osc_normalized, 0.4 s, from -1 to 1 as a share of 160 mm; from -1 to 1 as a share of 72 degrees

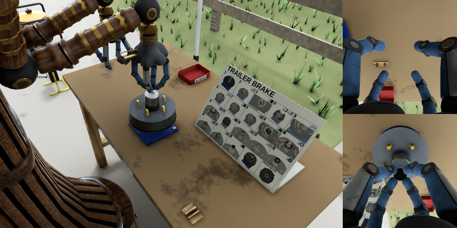R 442 -99 228, 0 0 -100, 71 70 0, 24, tips 0 -21 180, 23 0 179, 0 22 180, -21 0 179. L 434 204 199, 0 0 -100, -70 71 0, 89, tips 0 54 179, 54 0 179, 0 -55 179, -54 0 179. Base. Camera 22 -794 797, 45 60 -66, 81 -59 0

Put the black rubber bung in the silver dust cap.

[0.000, 0.004, -0.045, 0.000, 0.000, 0.000, 0.91, 0.000, 0.000, 0.000, -0.001, -0.005, -0.007, 0.004, -0.001, -0.007, -0.010, -0.001, 0.002, 0.000, 0.000, 0.000, 0.000, 0.000, 0.000, 0.09, 0.000, 0.000, 0.000, 0.000, 0.000, 0.000, 0.000, 0.000, 0.000, 0.000, 0.000, 0.000, 0.000, 0.000, 0.000]
